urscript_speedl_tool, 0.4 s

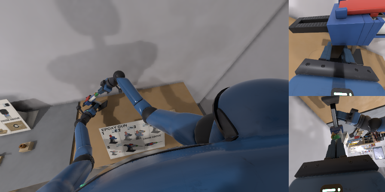R -331 621 467, -76 65 -6, 8 -1 -100, 8. L -430 803 455, 9 40 91, 91 -41 9, 34. Base. Camera 903, 0 82 57, 100 0 0

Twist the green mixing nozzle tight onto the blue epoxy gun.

speedl(in_tool([-0.003, 0.000, 0.010, 0.00, 0.00, 0.00]), a=5) # right
rq_move(241) # right
speedl(in_tool([0.000, 0.000, 0.000, 0.00, 0.00, 0.00]), a=5) # left
rq_move(252) # left
set_base([0.000, 0.000, 0.000])
